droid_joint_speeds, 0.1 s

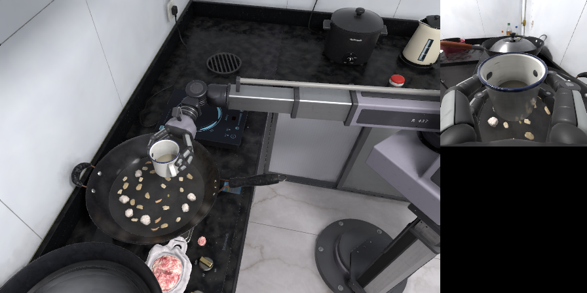R joints -51 146 182 76 -76 4, 421 817 240, -57 78 -24, 81 59 0, 69, tips 18 -44 146, 18 42 147, -18 44 146, -18 -45 146. Torso joints 778. Camera -148 974 974, 55 -33 -77, -53 -85 -2

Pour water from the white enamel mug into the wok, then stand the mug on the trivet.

[0.04, 0.008, 0.008, 0.00, -0.04, -0.01, 0.57, 0.000, 0.000, 0.000, 0.000, 0.000, 0.000, 0.000, 0.000, 0.000, 0.000, 0.000, 0.000, 0.000]
